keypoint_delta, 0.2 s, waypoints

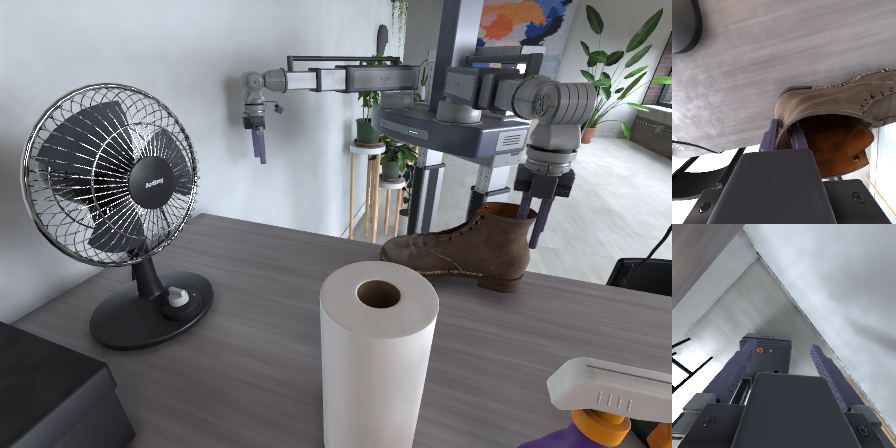R -261 296 1080, 0 100 0, -43 0 90, 80. L 355 297 514, 2 100 -1, -89 2 46, 15. Camera 1336, 0 46 89, 100 0 0

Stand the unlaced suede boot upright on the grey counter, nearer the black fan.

R500498500 L503497499507499495480501510
